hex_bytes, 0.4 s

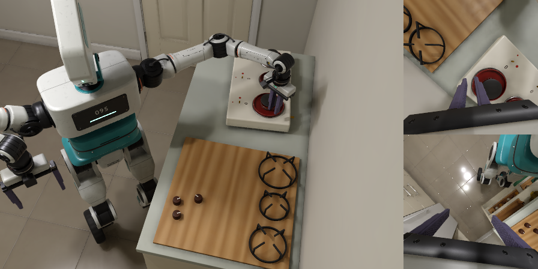R -515 1169 636, 0 100 0, 87 0 50, 128. L 308 1301 1116, 0 100 0, -67 0 74, 22. Base. Camera 1452, 0 80 60, 100 0 0

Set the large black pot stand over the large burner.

800800800800800800000B434E28BD8048038FDD44800800800
